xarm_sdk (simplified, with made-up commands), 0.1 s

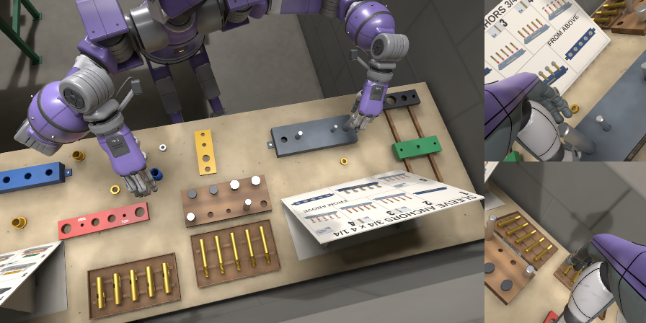R 480 -227 249, 0 0 -100, 100 0 0, 96, tips 15 -12 123, 21 106 124, 4 106 125, -13 107 122. L 529 403 113, 2 -1 -100, -87 50 -2, 40, tips 15 -20 124, 24 -75 126, 7 -74 126, -10 -40 65. Base. Camera 748 -120 920, -27 16 -95, 41 91 4
right.set_servo_cartesian([480.0, -227.3, 248.8, 179.9, 0.0, 90.0])
right.set_gripper_position(850)
right.move_thumb(14.9, -11.9, 123.1)
right.move_index(21.1, 105.6, 124.2)
right.move_middle(3.9, 106.2, 125.3)
right.move_ring(-12.6, 106.7, 121.6)
left.set_servo_cartesian([529.0, 402.8, 112.8, -178.9, 0.3, -120.0])
left.set_gripper_position(351)
left.move_thumb(15.1, -19.6, 124.5)
left.move_index(23.8, -74.6, 125.6)
left.move_middle(6.8, -74.1, 125.9)
left.move_ring(-10.0, -40.2, 65.1)
base.move(0.0, 0.0, 0.0)

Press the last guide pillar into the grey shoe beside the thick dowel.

right.set_servo_cartesian([480.1, -227.3, 248.9, 179.9, 0.0, 90.0])
left.set_gripper_position(354)
left.move_thumb(14.9, -19.5, 124.5)
left.move_index(23.3, -74.1, 125.6)
left.move_middle(6.7, -73.7, 125.8)
left.move_ring(-10.0, -40.3, 65.3)
